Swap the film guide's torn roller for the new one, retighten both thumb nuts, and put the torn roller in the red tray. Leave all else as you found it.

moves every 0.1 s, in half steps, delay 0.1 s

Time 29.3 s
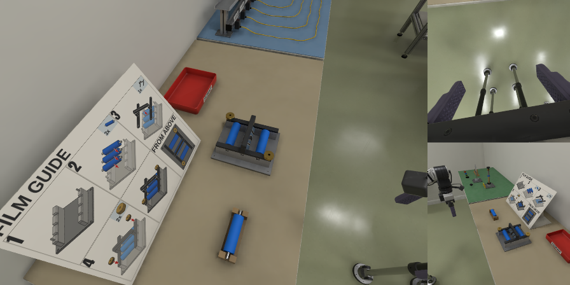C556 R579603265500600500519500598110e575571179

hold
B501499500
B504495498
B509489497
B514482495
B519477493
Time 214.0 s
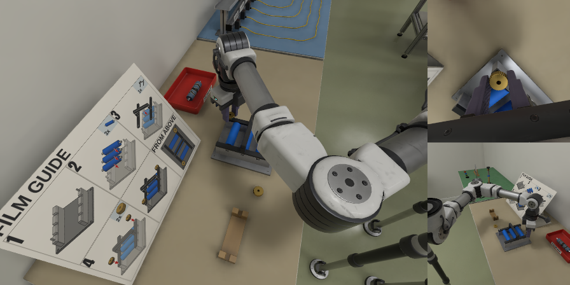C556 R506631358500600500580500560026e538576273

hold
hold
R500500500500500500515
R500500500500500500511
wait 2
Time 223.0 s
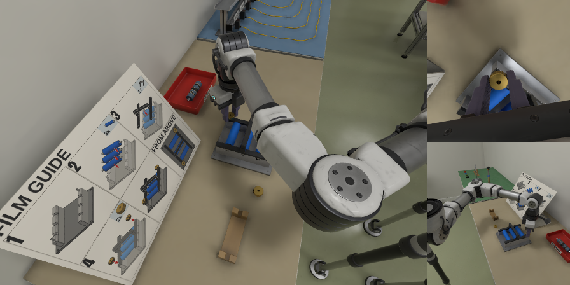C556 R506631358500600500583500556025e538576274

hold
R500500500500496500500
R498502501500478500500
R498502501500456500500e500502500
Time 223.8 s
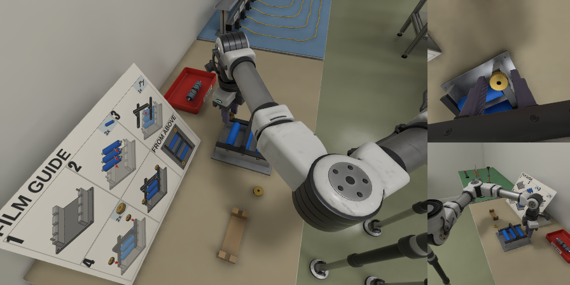C556 R505631358500600500549500587036e538575274

R500500500500394500500
R499500498500394500500
R500500500500394500500
R500500500500394500500e500498500
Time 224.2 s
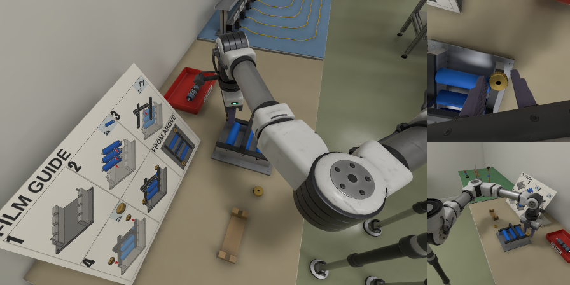C556 R505631358500600500477500597036e538574274

R500500500500394500500
R500500500500394500500
R500500500500394500500
R501500502500394500500
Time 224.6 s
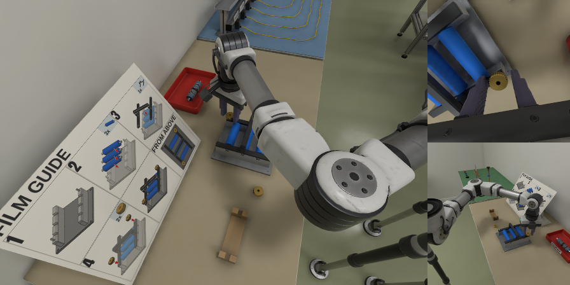C556 R505631358500600500417500556036e538573274

R500500500500394500500
R500500500500394500500e500498500
R500500500500392500500
R500500500500392500500
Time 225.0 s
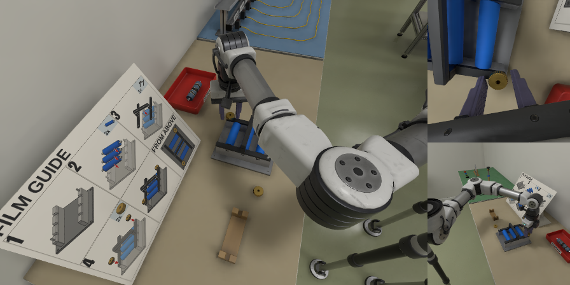C556 R505631358500600500401500485036e538571274

R500500500500394500500
R500500500500394500500
R499500498500394500500
R499498498500394500500
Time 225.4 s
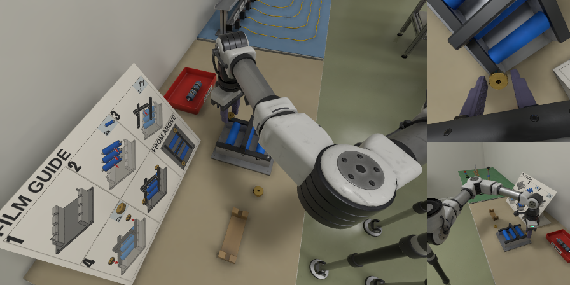C556 R505631358500600500439500421036e538569274

R500500500500394500500
R500500500500394500500e502494499
R500500500500394500500
R500500500500394500500
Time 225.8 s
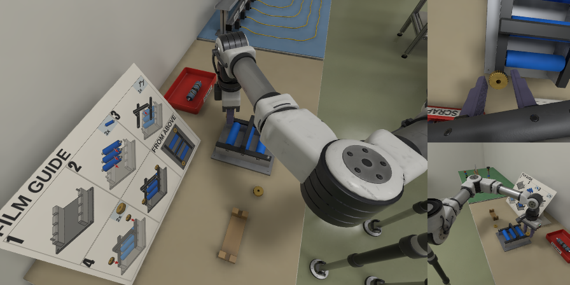C556 R505631358500600500509500400036e538567274

R501500502498394501500
R501500502500394500500
R501500502500394500500
R500500497500396500500
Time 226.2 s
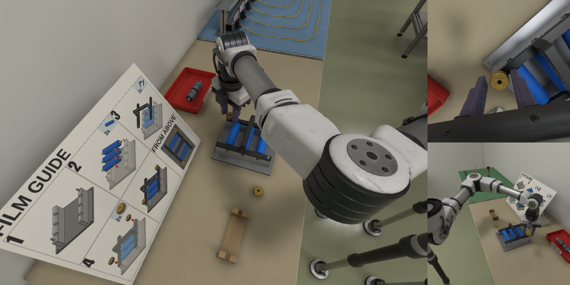C556 R505631358500600500574500433036e539564274

R500500500500414500500
R500500500500438500500e502494499
R500500500500466500500
hold
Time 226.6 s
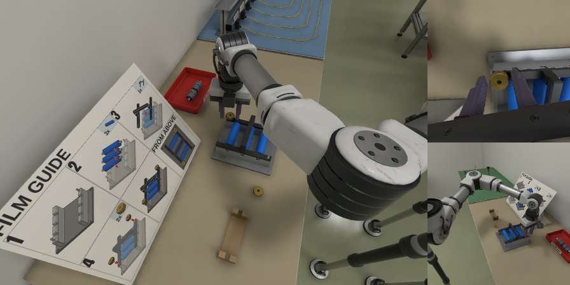C556 R505631358500600500599500487036e539561275

hold
hold
R500500500500500500463
hold
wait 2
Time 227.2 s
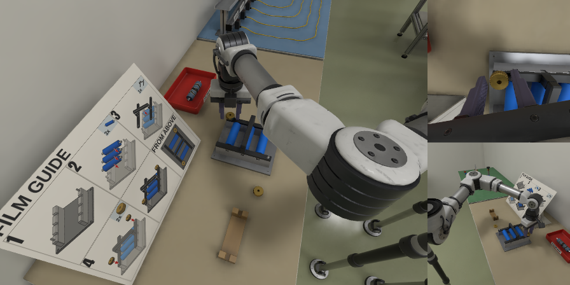C556 R505631358500600500600500493036e539561275

hold
hold
R500500500500512500500
R500500500500532500500
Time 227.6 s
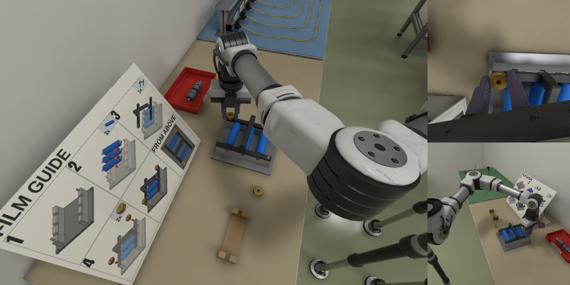C556 R506631358500600500600500493026e539561275

R500500500500558500500
R500500500500582500500
R500500500500600500500
R499500498500606500500
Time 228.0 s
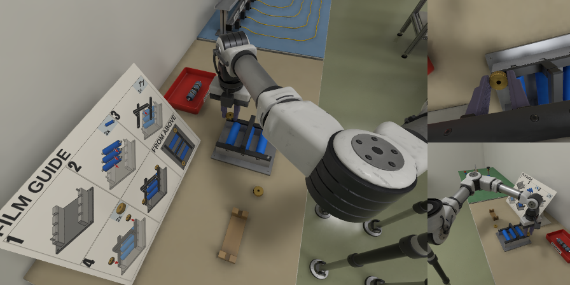C556 R506631358500600500590500457026e539563274

R499500498500606500500e497524497
R499500498500606500500
R500500500500606500500
R500500500500606500500
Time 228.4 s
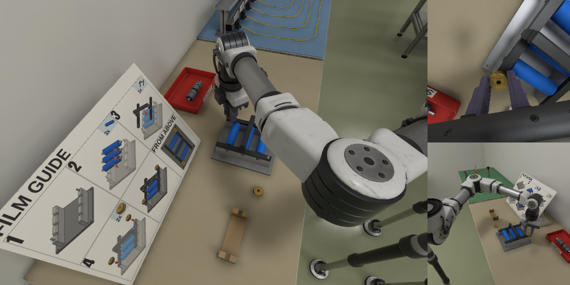C556 R506631358500600500537500407026e538567274

R500500500500606500500
R500500500500606500500
R500500500500606500500
R500500500500608500500
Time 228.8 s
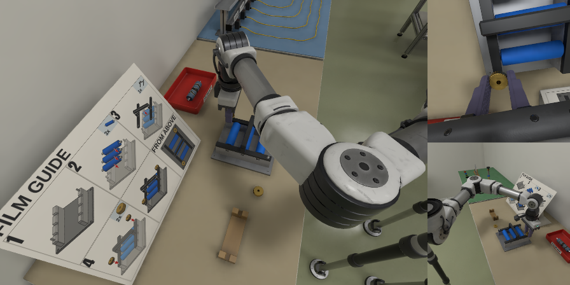C556 R506631358500600500465500406026e538569274

R500500500500608500500
R500500500500606500500
R500500500500606500500
R500500500500606500500
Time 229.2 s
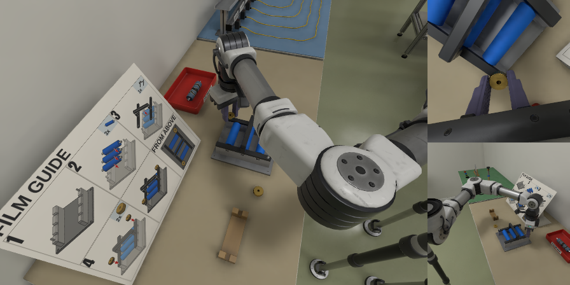C556 R506631358500600500410500456026e538570274

R500500500500606500500e499518498
R500500500500606500500
R500500500500608500500
R500500500500608500500
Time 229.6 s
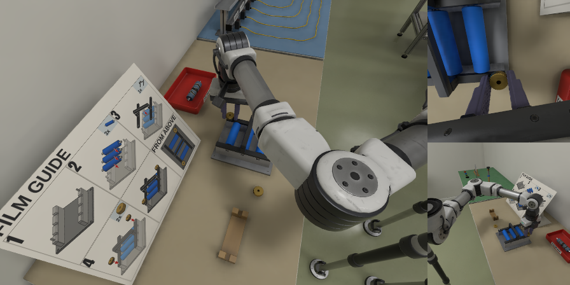C556 R506631358500600500404500529026e538573273

R500500500500606500500
R500500500500606500500
R500500500500606500500
R500500500500606500500
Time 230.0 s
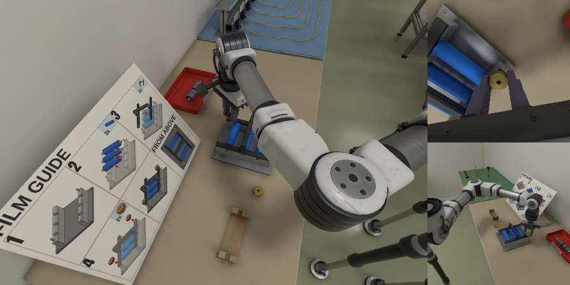C556 R506631358500600500450500586026e538574273

R500500500500606500500
R500502500500606500500
R500502500500606500500e500510500
R500502500500608500500
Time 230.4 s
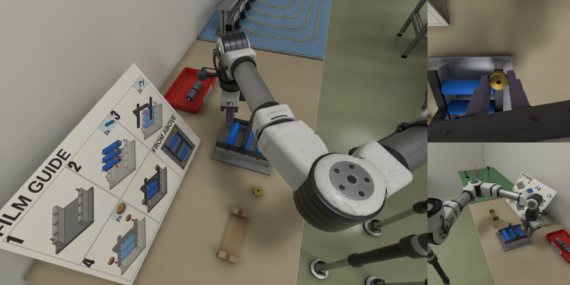C556 R506631358500600500522500598026e538575273

R500502500500596500500
R500502500500576500500
R500502500500548500500
R500502500500522500500
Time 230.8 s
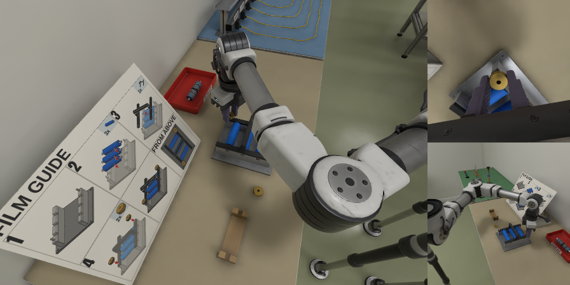C556 R506631358500600500577500564026e538576273

hold
hold
R500502500500500500515
R500502500500500500511
hold
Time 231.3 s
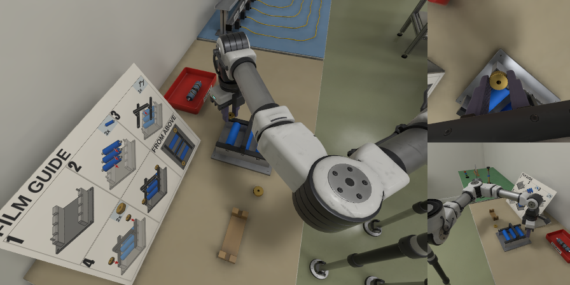C556 R506631358500600500583500556026e538576273

hold
R500500500500496500500
R500498500500480500500
R500498500500456500500
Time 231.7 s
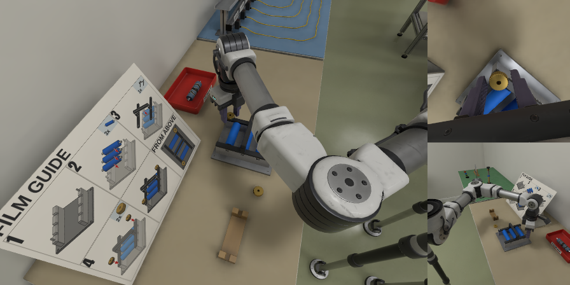C556 R506631358500600500583500556037e538576273

R500500500500428500500
R500500500500408500500e500498500
R500500500500396500500
R500500500500394500500
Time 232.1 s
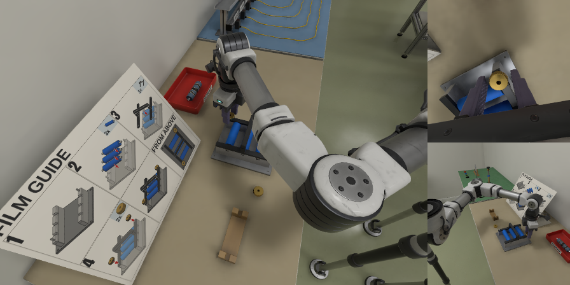C556 R506631358500600500550500587037e538575273

R500500500500394500500
R500500500500394500500e500498500
R500500500500394500500
R500500500500394500500
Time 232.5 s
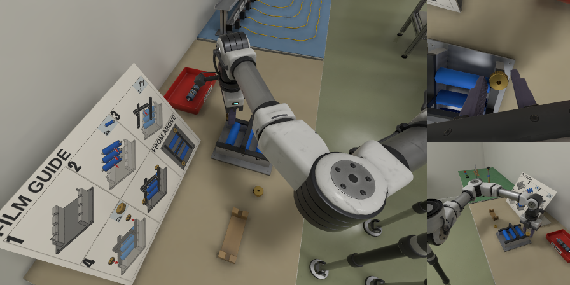C556 R506631358500600500477500597037e538574274

R500500500500394500500
R500500500500394500500
R500500500500394500500e500496500
R500500500500392500500
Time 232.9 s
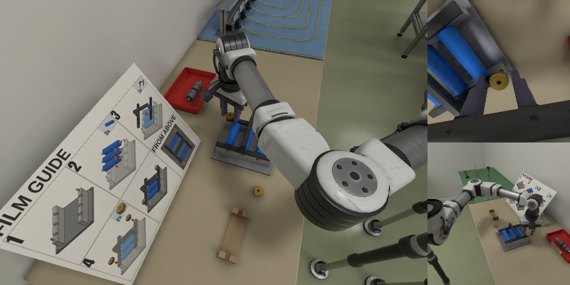C556 R506631358500600500417500556037e538573274

R501500502500392500500
R500500500500394500500
R500500500501394502500
R499500498501394502500e502500496
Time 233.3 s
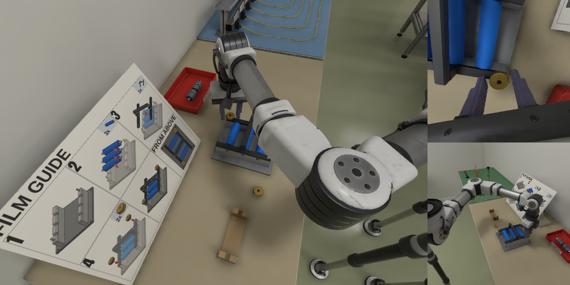C556 R506631358500600500401500484037e538571274

R500500500500394500500
R500500500500394500500
R500500500500394500500
R500500500500394500500
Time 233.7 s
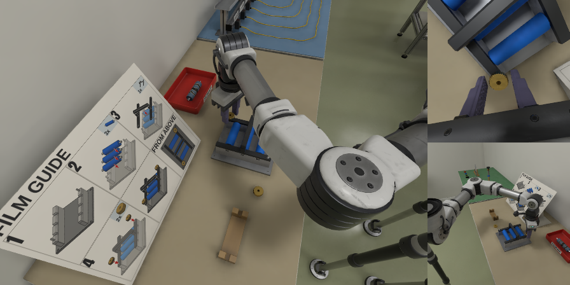C556 R506631358500600500439500421037e538570274

R500500500500394500500
R500500500500394500500
R500500500500394500500
R500500500500394500500
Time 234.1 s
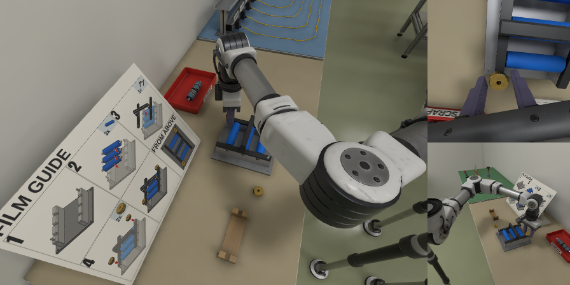C556 R506631358500600500509500400037e538568274

R500498500500394500500
R500500500500394500500e501490502
R500500500500394500500
R500500500500396500500
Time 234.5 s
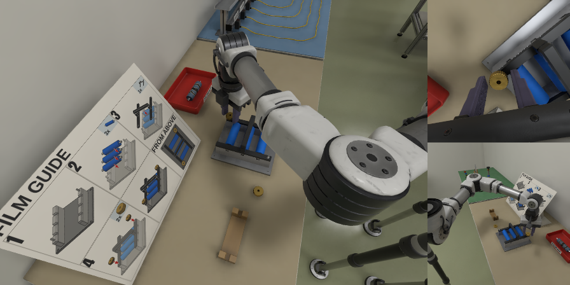C556 R506631358500600500574500433037e539565274

R500500500500414500500
R500500500500438500500
R500500500500466500500
hold
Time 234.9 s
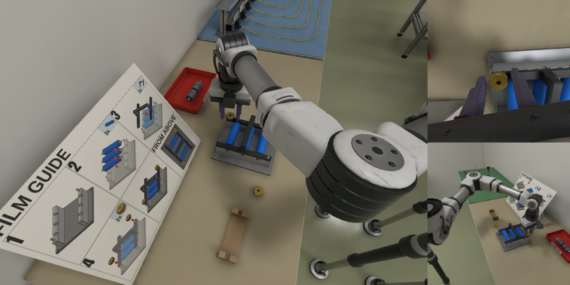C556 R506631358500600500599500487037e539562274

R500500500500498500500
R500500500
R500500500500500500463
hold
hold
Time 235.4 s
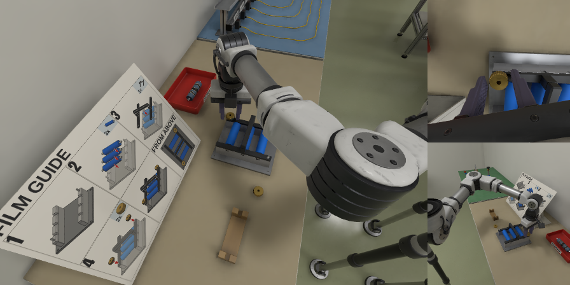C556 R506631358500600500600500493037e539562275

hold
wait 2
R500500500500502500500
R500500500500516500500
R500500500500532500500
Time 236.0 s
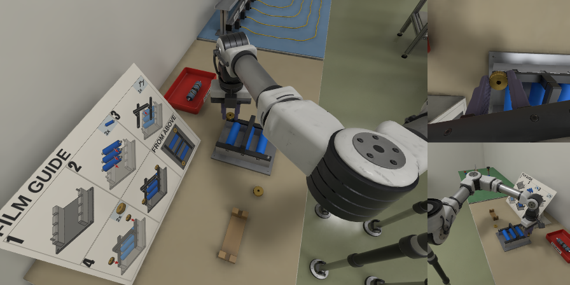C556 R506631358500600500600500493026e539562275

R500500500500554500500
R500500500500570500500e499514496
R500500500500578500500
R500502500500578500500
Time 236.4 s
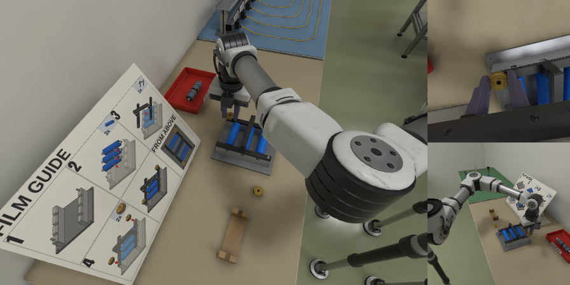C556 R506631358500600500591500460026e539563274

R500500500500578500500
R500500500500578500500
R500500500500578500500
R500500500500578500500
